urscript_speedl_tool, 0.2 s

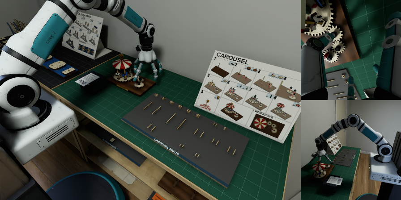R -10 565 916, 3 100 -1, 94 -3 -33, 139, tips 0 -78 147, 112 -37 129, 45 62 147, -45 62 147, -111 -36 131. Base. Camera 644, 1 65 76, 100 -1 0

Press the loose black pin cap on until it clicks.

speedl(in_tool([0.004, -0.002, 0.045, 0.00, 0.00, 0.00]), a=5)
rq_move(30)
set_thumb([0.000, 0.000, 0.000])
set_index([0.000, 0.000, 0.000])
set_middle([0.000, 0.000, 0.000])
set_ring([0.000, 0.000, 0.000])
set_little([0.000, 0.000, 0.000])
set_base([0.000, 0.000, 0.00])
